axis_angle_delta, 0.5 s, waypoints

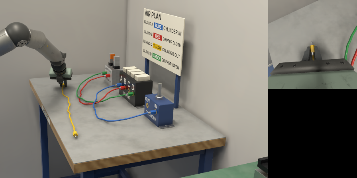R 630 324 16, 25 55 -79, 91 -42 0, 14. Camera 215 -1572 626, 38 87 -31, 92 -39 3

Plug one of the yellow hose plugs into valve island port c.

position: 1.7 -4.6 5.9; rotation: -0.02 0.01 -1.00 13.6; gripper: 0.0
